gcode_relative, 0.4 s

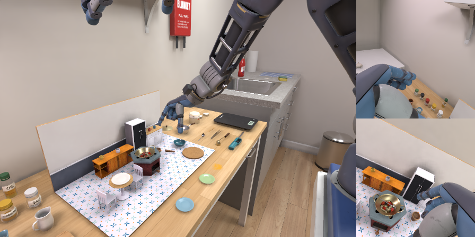R 721 -90 984, 9 38 -92, 97 -23 0, 61, tips 12 -11 103, 13 89 104, 6 37 62, -8 34 56. L 564 191 1287, 80 -30 -51, -35 -93 0, 81, tips 13 10 103, 18 -89 104, 3 -89 105, -11 -90 102. Camera 361 388 1244, 53 -77 -37, -82 -57 1

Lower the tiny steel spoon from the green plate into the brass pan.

T1 G91 G1 X-8.2 Y-5.5 Z3.2 A0.8 B-0.2 C-0.1 S61.0
T2 G91 G1 X0.0 Y-0.2 Z0.0
